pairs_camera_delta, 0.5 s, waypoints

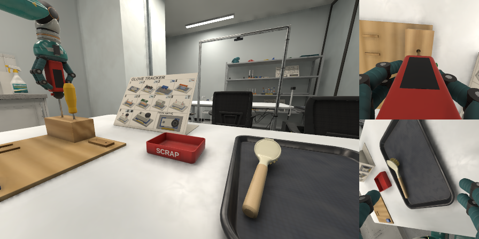R 408 -45 39, -37 65 67, 44 76 -49, 109, tips 0 -64 145, 12 63 146, -12 62 147. L -455 -127 488, 0 98 20, 42 -18 89, 35, tips 0 25 145, 12 -27 146, -12 -27 146. Base. Head 34 12. Camera 923, 0 -98 -20

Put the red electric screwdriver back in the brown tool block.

R: position x=+0 y=+0 z=+0 grip=+1 thumb thumb_x=+0 thumb_y=+0 thumb_z=+0 index index_x=+0 index_y=+0 index_z=+0 middle middle_x=+0 middle_y=-1 middle_z=+0 | L: position x=+0 y=+12 z=+2 grip=-15 thumb thumb_x=+0 thumb_y=-30 thumb_z=-13 index index_x=+0 index_y=+25 index_z=-9 middle middle_x=+0 middle_y=+24 middle_z=-8
